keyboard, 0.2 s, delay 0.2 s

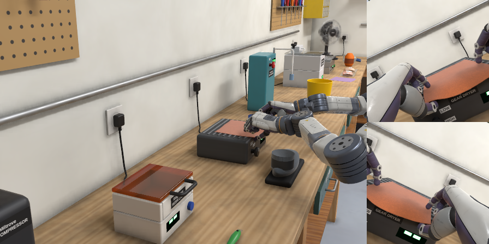R 308 451 1505, -65 76 2, -71 -61 36, 21, tips 15 21 125, 15 72 125, 6 43 74, -10 40 66, -22 39 60. L 242 451 1374, -40 76 52, 70 62 -35, 20, tips 15 -21 125, 16 -69 125, 6 -43 74, -10 -40 66, -22 -39 59. Base. Camera 555, 0 28 96, 100 1 0

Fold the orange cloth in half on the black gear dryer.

R> a2 r6 w1 L> a3 r6 w1 z2
